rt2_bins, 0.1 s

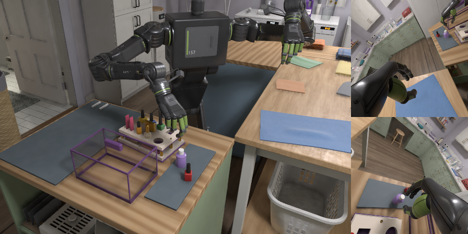R 538 -244 143, 0 0 -100, 92 39 0, 26, tips 15 27 125, 24 67 125, 6 67 125, -10 40 66, -21 39 60. L 400 250 324, 1 0 -100, -91 42 -1, 32, tips 15 -23 124, 24 -70 125, 7 -70 125, -10 -41 66, -21 -39 60. Base. Camera 1366 -479 698, -83 23 -50, 26 96 1

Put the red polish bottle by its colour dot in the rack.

0 137 129 128 128 127 115 183 128 128 128 128 128 128 128 128 128 128 128 128 128 128 128 128 128 128 128 128 128 169 128 128 128 128 128 128 128 128 128 128 128 128 128 128 128 128 128 128
